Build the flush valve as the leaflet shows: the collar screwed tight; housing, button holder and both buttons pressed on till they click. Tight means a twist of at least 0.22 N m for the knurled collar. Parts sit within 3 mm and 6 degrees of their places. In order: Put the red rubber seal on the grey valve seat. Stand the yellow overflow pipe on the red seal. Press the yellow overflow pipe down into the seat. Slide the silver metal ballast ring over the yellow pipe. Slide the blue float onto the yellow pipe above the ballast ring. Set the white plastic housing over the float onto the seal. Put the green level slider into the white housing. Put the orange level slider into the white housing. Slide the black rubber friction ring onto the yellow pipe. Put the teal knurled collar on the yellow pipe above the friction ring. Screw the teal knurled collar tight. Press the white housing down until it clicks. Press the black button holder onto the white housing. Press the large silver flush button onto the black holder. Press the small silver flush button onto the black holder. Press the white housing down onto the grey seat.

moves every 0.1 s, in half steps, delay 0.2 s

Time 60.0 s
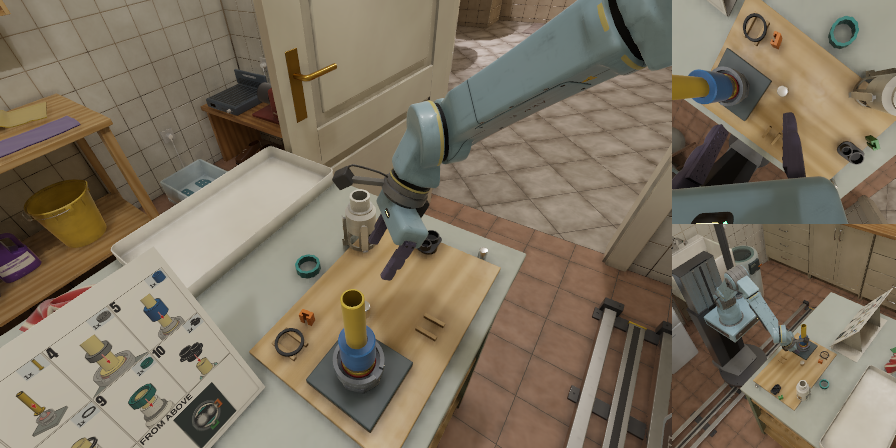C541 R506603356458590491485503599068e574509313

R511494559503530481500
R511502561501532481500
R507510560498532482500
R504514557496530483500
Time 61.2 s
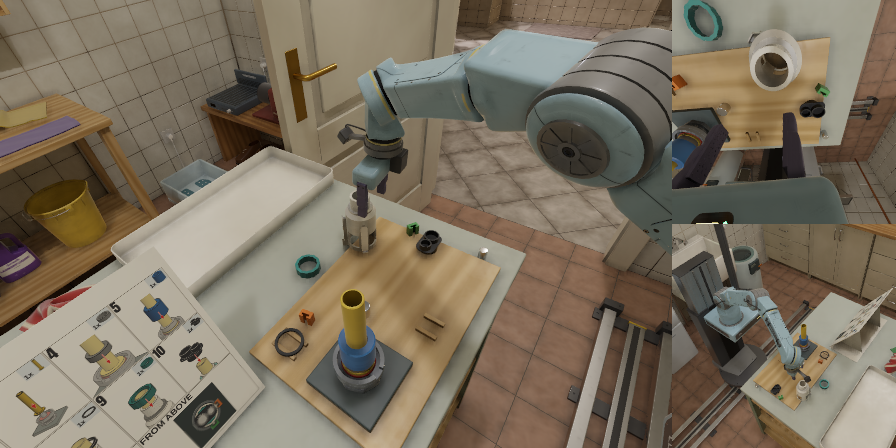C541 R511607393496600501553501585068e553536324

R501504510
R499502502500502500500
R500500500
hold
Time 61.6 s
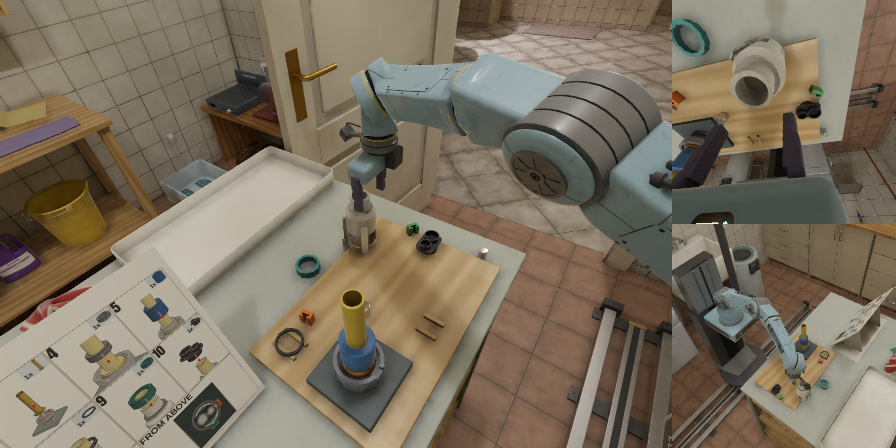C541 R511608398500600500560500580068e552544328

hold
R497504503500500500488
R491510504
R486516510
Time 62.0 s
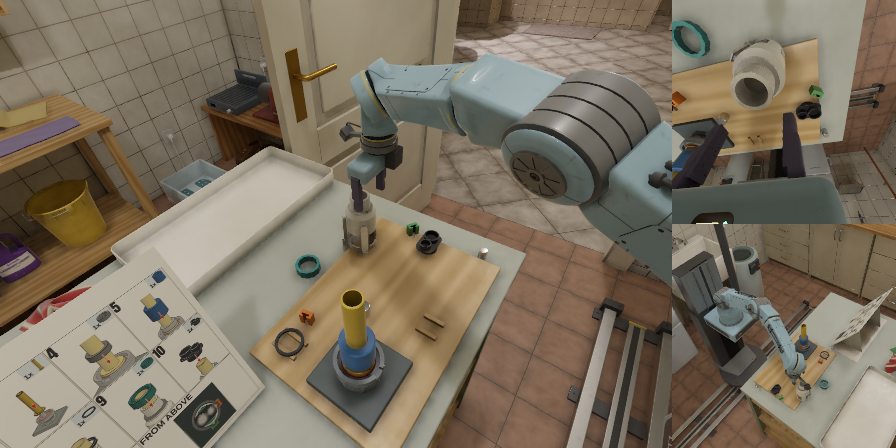C541 R511609398500600500560501580068e552544328

R483520513502500500500
R481524515
R481522515
R485520512
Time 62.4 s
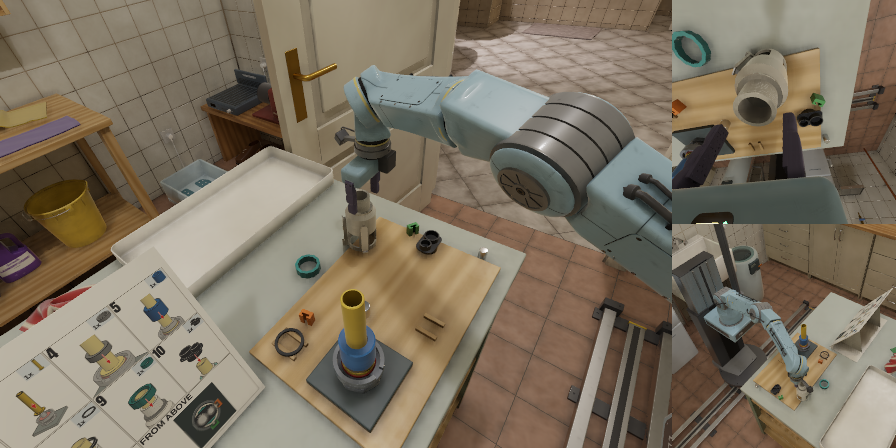C541 R508612400500600500560500580068e551550331

R487518507
R490512502
R494508500
hold
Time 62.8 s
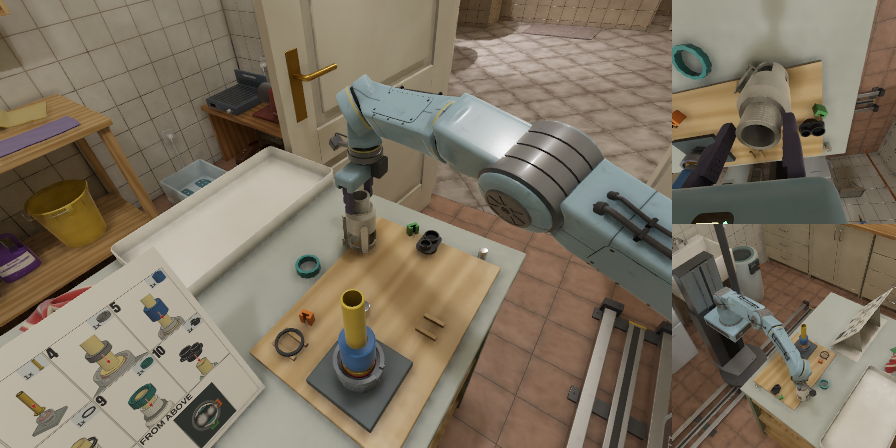C541 R505616402500600500560500580056e550559334

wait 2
R500500500500500500460
R500500500500500500460
R500500500500500500460
R500500500500500500460
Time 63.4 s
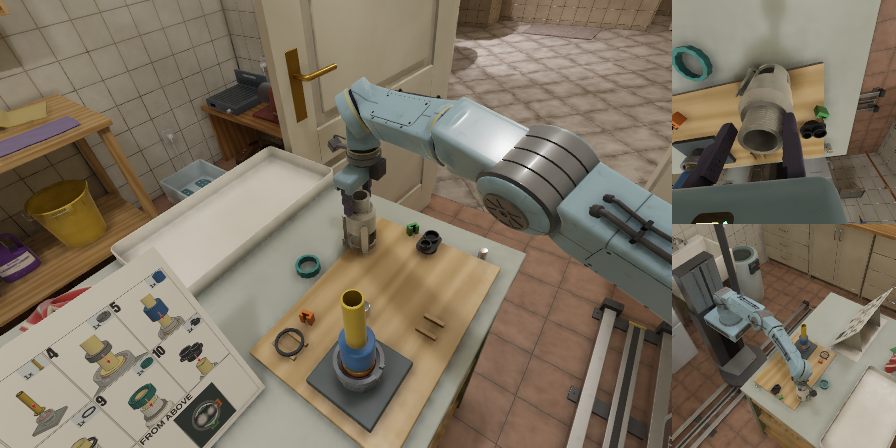C541 R504617402500600501560500580056e550560335

R500500500500500500490
R500500500500500500490
R500500500500500500490
R500502498
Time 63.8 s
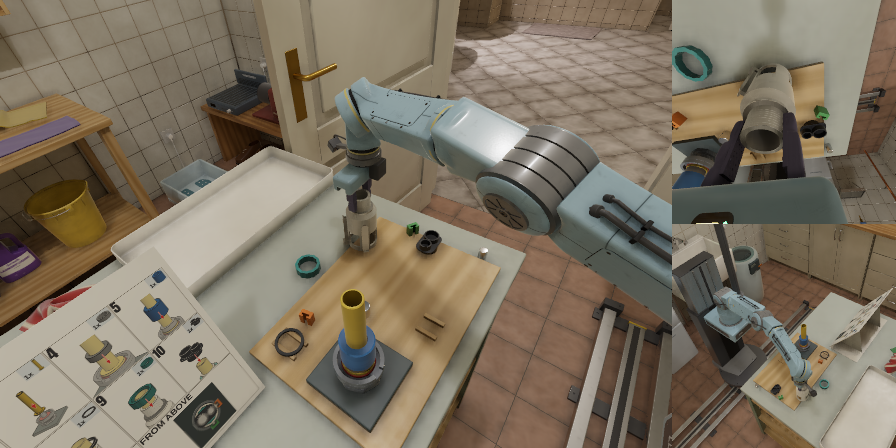C541 R504617402500600500560500580040e550560335

hold
R498502499
hold
hold
hold
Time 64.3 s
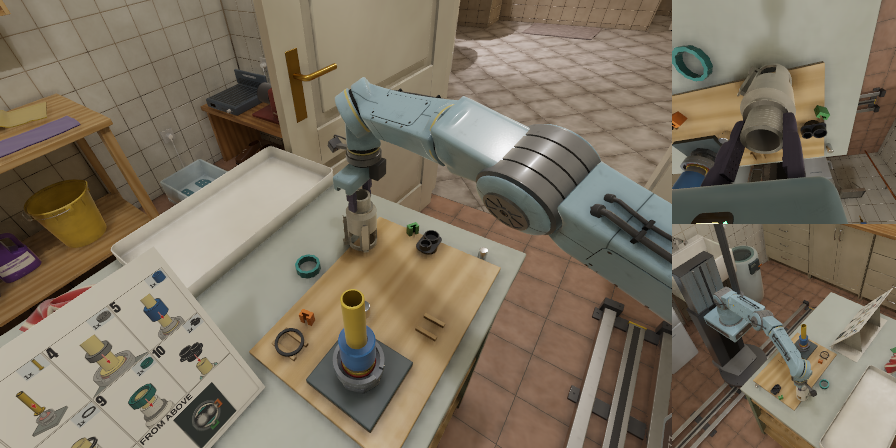C541 R504617402500600501560500580040e550560334

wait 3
R503488495
R508472490
R512450482
R514442480
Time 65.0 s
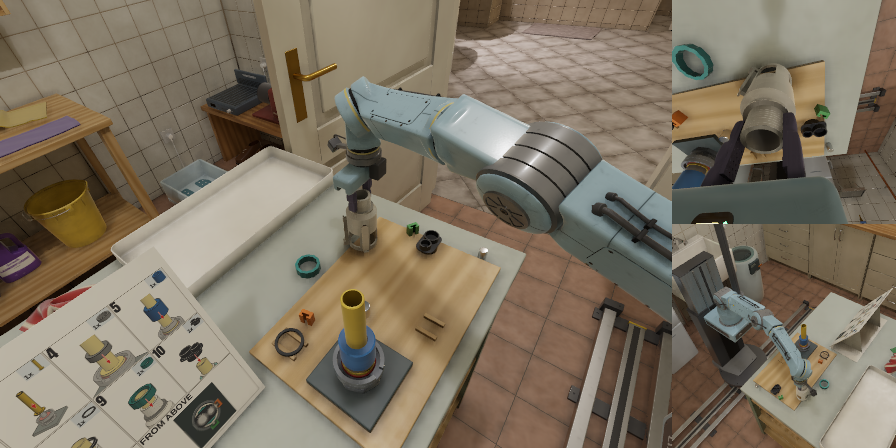C541 R504616401500600500560500580040e550559334

R512438474500492500500
R511442470500484500500
R504450468500476500500
R500456467500468498500
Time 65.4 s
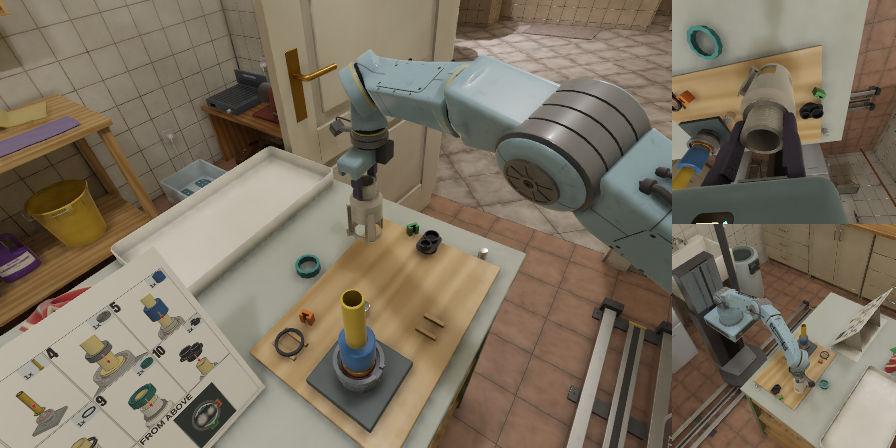C541 R507603396499600501556500583040e551546328

R495460466500464498500
R495462464500464500500
R495462466498466500500
R494462467498466500500
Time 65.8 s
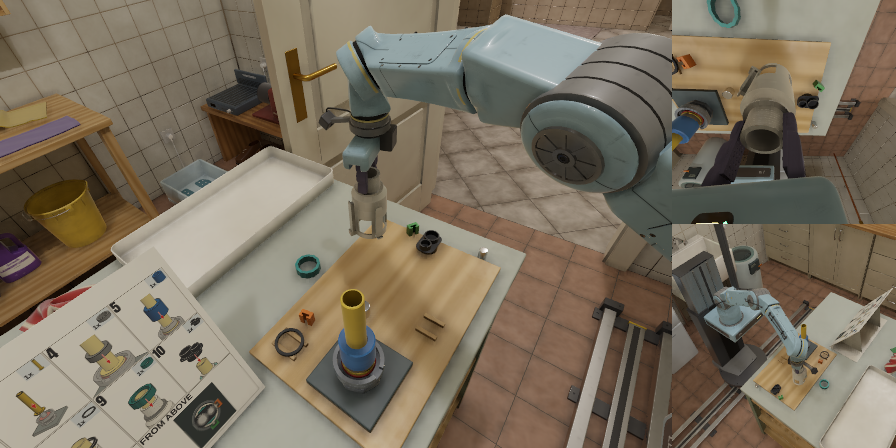C541 R507594389500600501535499594040e552535322

R491462465500464500500
R491460465500464500500
R494460467500466500500
R495462470500466498500
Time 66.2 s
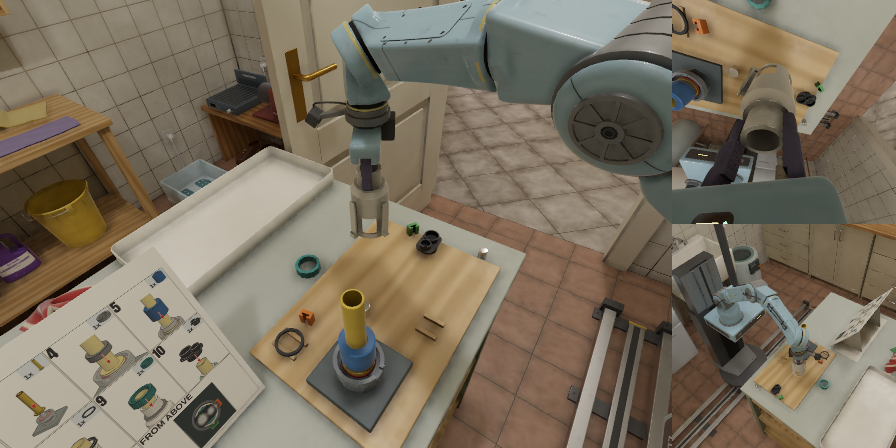C541 R505585381499600501508499600040e554527316

R494462467500464498500e515474486
R493462465500464500500e516472483
R495460464500466500500
R493460463500466500500
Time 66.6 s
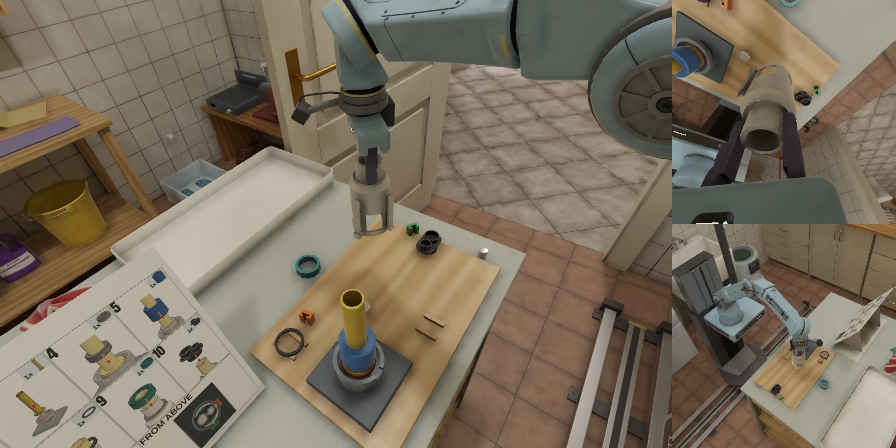C541 R504578375500600501485499599040e556521312

R491460463500464500500
R493462465498466499500
R495464464500466498500
R495466464500464500500
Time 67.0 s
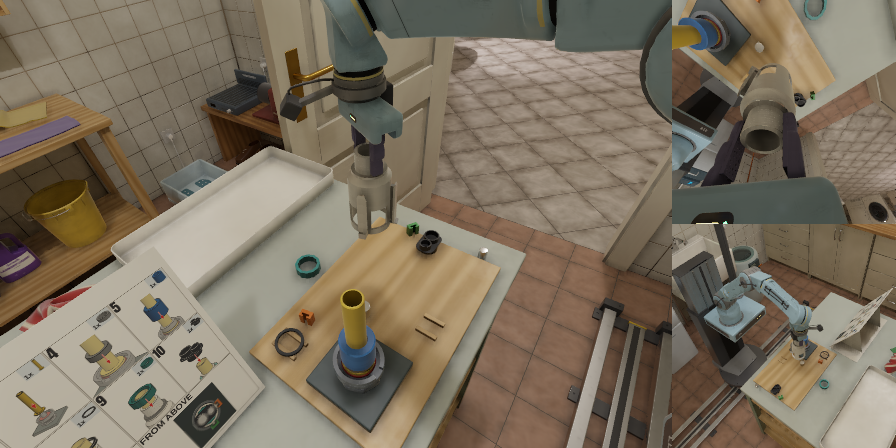C541 R502568366500600501455499590040e559516307

R494466460500464500500
R495470462500466500500
R490476459500466500500
R491478457500466500500
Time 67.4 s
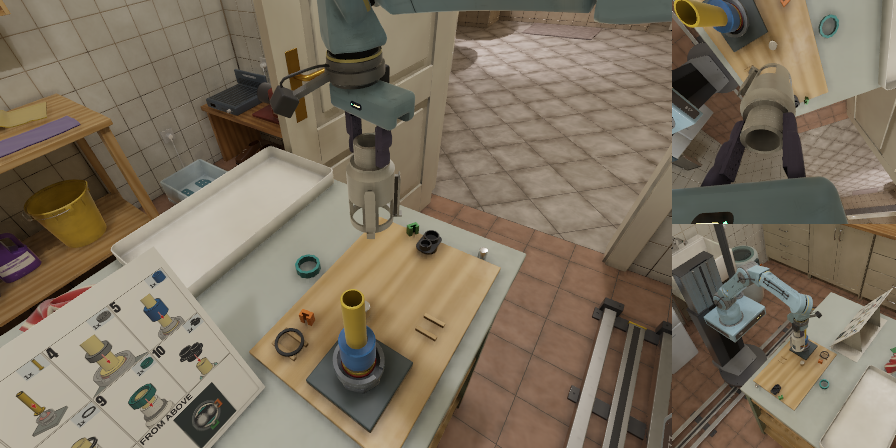C541 R502561359500600501436499576040e561511303

R490482453498464499500
R489486449498464499500
R486492446500464500500
R487498450500468500500
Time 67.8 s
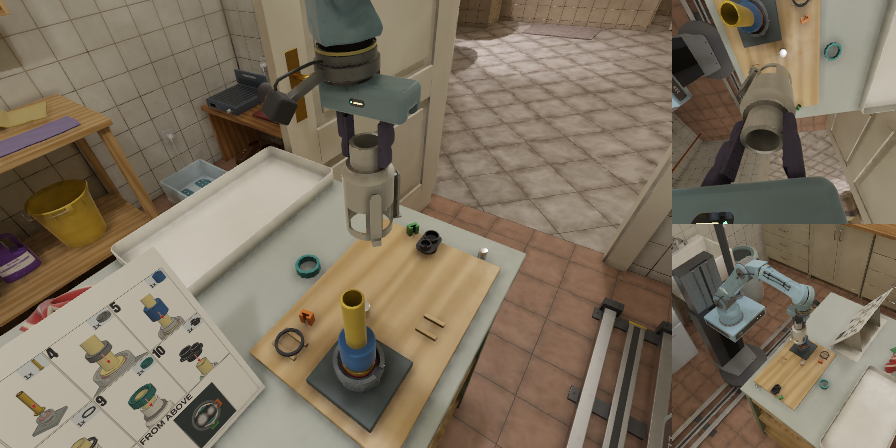C541 R499556348500600500416500554040e563508299

R490500469500480500500
hold
hold
hold
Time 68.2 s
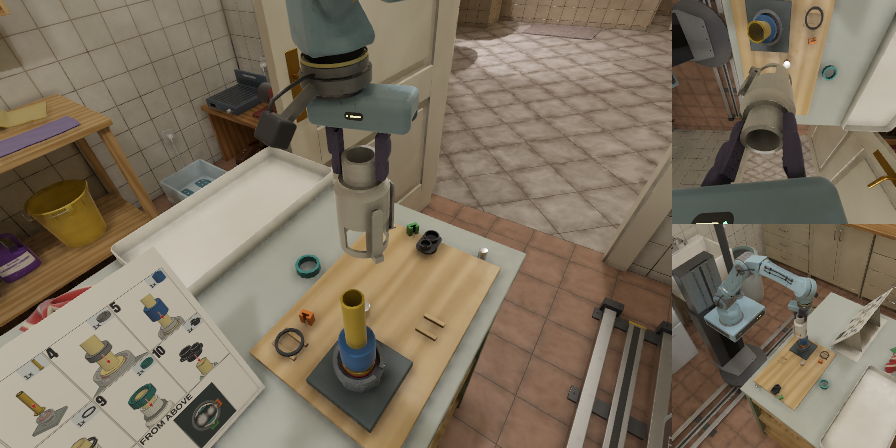C541 R497556340500600500407500537040e565505294

R495500479500486498500
R491498457500470498500
R487498448500464500500
R487498450500464500500
